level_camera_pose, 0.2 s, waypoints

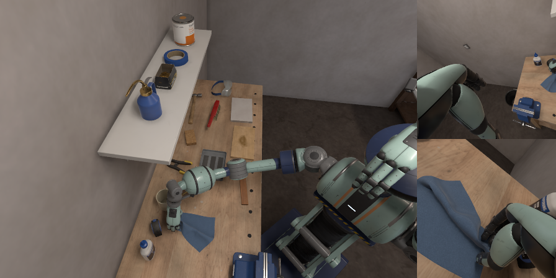R -143 1115 417, 2 98 21, -15 21 -97, 25, tips 15 27 124, 21 67 126, 4 66 125, -13 67 122. L 378 451 280, 0 100 0, 81 0 59, 96, tips 15 12 123, 21 -106 124, 4 -106 125, -13 -107 122. Camera 1144, 0 76 64, 100 0 0
R464779354502598521485521403025t500500500i500500500m500500500r500500500 L594613320500600500581500559096t500500500i500500500m500500500r500500500

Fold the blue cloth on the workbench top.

R465779358503598521485521403038t500494500i500505499m500506500r500505500
